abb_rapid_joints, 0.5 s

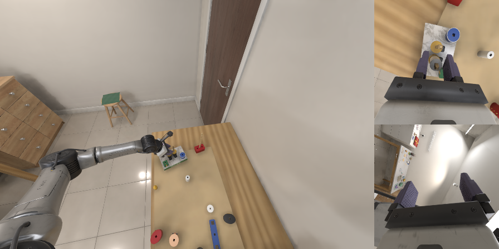R joints 139 6 9 103 143 -54 102, -157 -241 988, -85 49 -20, -41 -35 84, 94. L joints 35 57 -63 100 -124 44 6, 511 294 124, 42 -32 -85, -60 -80 0, 34. Torso joints 489. Base. Head 25 51. Camera 229 32 833, 57 27 -78, 43 -90 0
T_ROB_R: MoveAbsJ [138.8,6.5,8.8,102.7,143.4,-53.6,102.2], vmax, fine, tool0;
T_ROB_R: g_MoveTo 94.0;
T_ROB_L: MoveAbsJ [35.4,56.5,-62.5,100.4,-124.3,43.7,5.5], vmax, fine, tool0;
T_ROB_L: g_MoveTo 33.8;
Set_torso [488.9];
Set_base [0.0,0.0,0.0];
Set_head [25.3,51.1];

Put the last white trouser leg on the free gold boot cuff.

T_ROB_L: MoveAbsJ [38.6,58.4,-63.0,106.2,-123.2,47.5,7.2], vmax, fine, tool0;
T_ROB_L: g_MoveTo 43.8;
Set_base [-0.1,-0.1,0.0];
